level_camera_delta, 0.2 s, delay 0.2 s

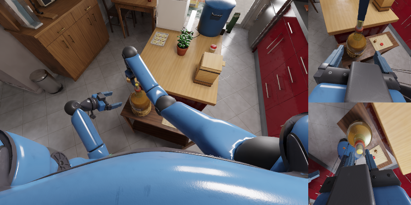R -121 626 492, 0 100 0, 69 0 72, 34. L -242 628 364, 60 57 55, 68 0 -74, 94. Camera 1752, 0 88 47, 100 0 0

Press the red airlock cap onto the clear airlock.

R500497500 L500500500
